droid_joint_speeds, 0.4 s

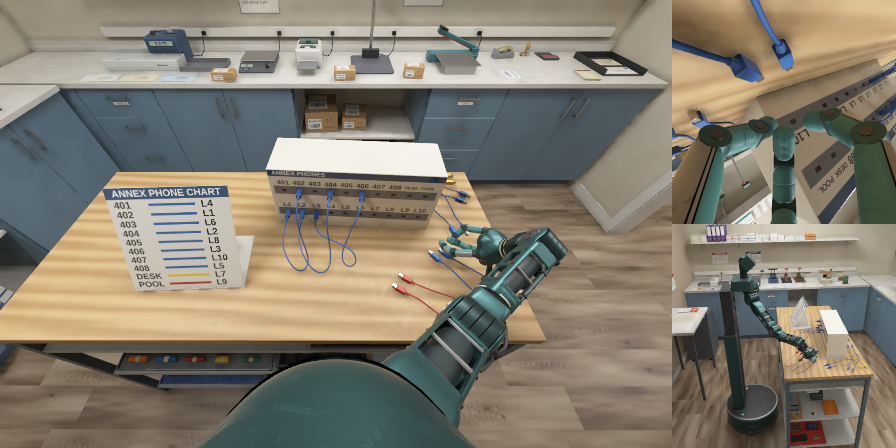R joints 51 49 49 26 -82 -113, 569 -332 75, 64 61 -48, -2 63 77, 21, tips 0 -16 153, 25 15 152, 9 -5 134. Torso joints 697. Base. Head 0 50. Camera 107 0 688, 64 0 -77, 0 -100 0

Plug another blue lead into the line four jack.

[-0.02, 0.03, -0.07, -0.12, 0.14, -0.33, 0.86, 0.000, 0.000, 0.000, 0.000, 0.000, 0.000, 0.000, 0.000, 0.000, 0.000, 0.000, 0.000, 0.000, 0.00, 0.00]
